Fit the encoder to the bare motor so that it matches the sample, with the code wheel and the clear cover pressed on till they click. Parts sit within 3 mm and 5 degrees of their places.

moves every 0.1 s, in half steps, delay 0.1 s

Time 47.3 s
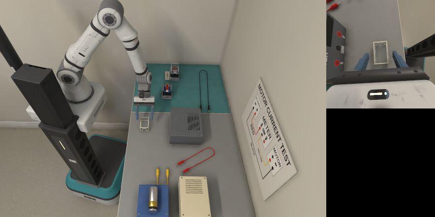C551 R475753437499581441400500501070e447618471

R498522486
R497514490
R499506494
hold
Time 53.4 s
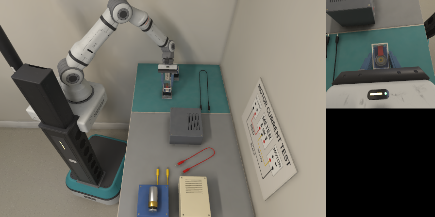C551 R507743494499581442400500502045e450628502

hold
R500504500
R500508500
R500516500
R500522500
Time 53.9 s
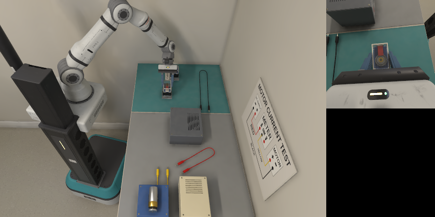C551 R507743494499581441400500502045e451628502

R500526500
R500528500
hold
hold
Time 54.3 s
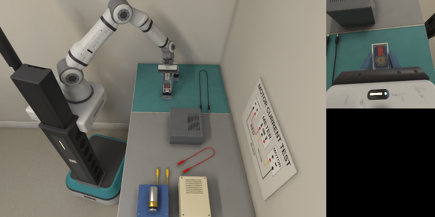C551 R507743494499581441400501502045e451629502

R500514500
R500502500
R500496500
R500494500
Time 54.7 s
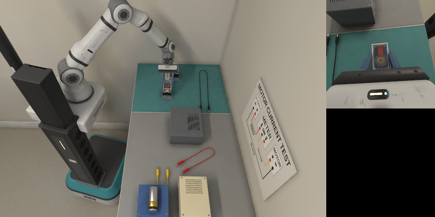C551 R507743494499581441400500502045e451629502

hold
hold
R500498500502500501523
R500500500
hold
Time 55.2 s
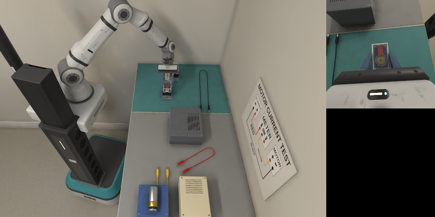C551 R507743494499581441400500502050e451629502

hold
R499500502
R499496502
R500486500
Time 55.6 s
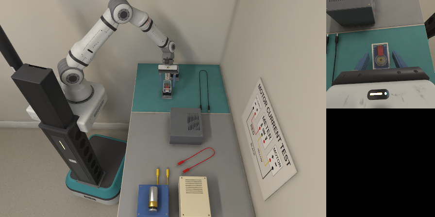C551 R507743494499581441400500502068e451628502

R500474500500500500540
R500454503500500500540
R500438507498498499540
R500426520498500499540
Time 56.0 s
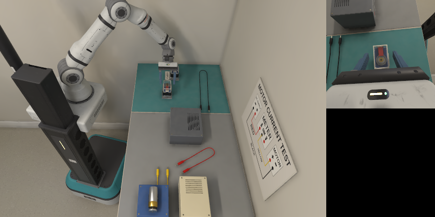C551 R507736494499581441400500502075e449626501

R500422534
R502420546
R502422546
R500438534
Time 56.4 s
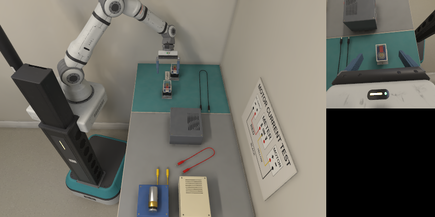C551 R507721501499581441400501502110e442620501

R501460523
R500482510
hold
hold
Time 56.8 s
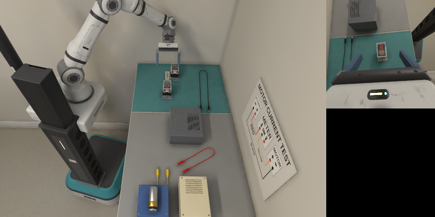C551 R508713506499581441400500502110e439618502

hold
hold
hold
hold
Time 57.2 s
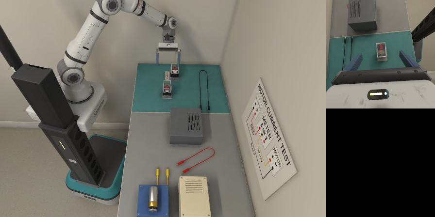C551 R507713505499581441400500502110e439618502

hold
hold
hold
hold
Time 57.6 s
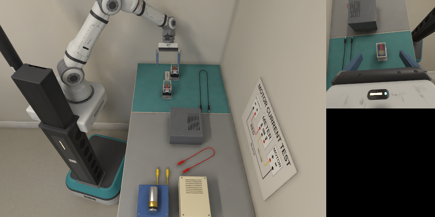C551 R507713505499581441400500502110e439618502

done
